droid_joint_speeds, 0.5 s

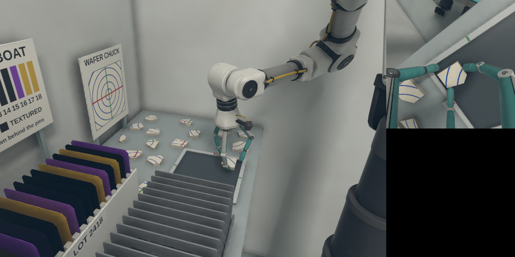R joints -40 34 3 130 28 -96 24, 157 -399 823, -16 -5 -99, 98 -9 -15, 55, tips 0 -34 199, 29 17 199, -30 17 199. Torso joints 538. Base. Camera 458 304 1337, -21 -86 -47, -97 23 1

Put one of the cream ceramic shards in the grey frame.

[-0.12, -0.03, 0.03, 0.05, -0.04, 0.05, -0.01, 0.69, 0.000, 0.000, 0.000, 0.000, 0.000, 0.000, 0.000, 0.000, 0.000, 0.000, 0.000, 0.000, 0.000]
